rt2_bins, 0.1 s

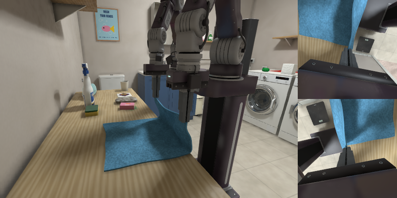R 311 51 131, 2 4 -100, 100 -1 2, 2. L 314 318 129, 1 1 -100, -100 1 -1, 3. Camera 543 678 317, -29 -91 -30, -95 30 0

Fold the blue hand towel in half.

0 144 128 130 128 128 128 255 145 128 130 128 128 128 255
